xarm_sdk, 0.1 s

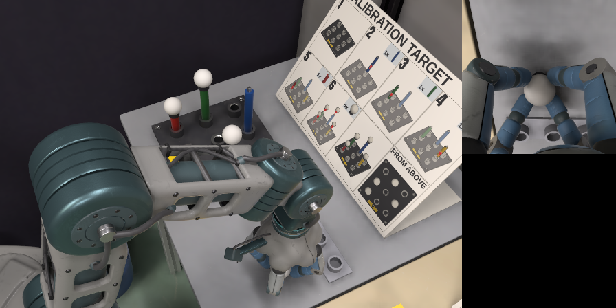R 148 -444 33, 0 0 -100, 95 -31 0, 30, tips 0 -25 156, 27 0 156, 0 24 157, -23 0 157. Base. Camera -207 -368 823, 60 2 -80, 3 -100 -1
arm.set_servo_cartesian([147.5, -443.8, 33.0, -179.9, -0.2, 72.2])
arm.set_gripper_position(161)
arm.move_thumb(0.0, -24.9, 155.7)
arm.move_index(26.5, 0.0, 156.5)
arm.move_middle(0.0, 24.4, 156.7)
arm.move_ring(-22.8, 0.0, 156.6)
base.move(0.0, 0.0, 0.0)

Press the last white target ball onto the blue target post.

arm.set_servo_cartesian([147.5, -443.9, 33.1, -179.9, -0.1, 72.2])
arm.set_gripper_position(81)
arm.move_thumb(0.0, 1.8, 140.0)
arm.move_index(-14.7, 0.0, 127.9)
arm.move_middle(0.0, -17.0, 127.1)
arm.move_ring(18.4, 0.0, 126.6)
base.move(0.2, 0.0, 0.0)
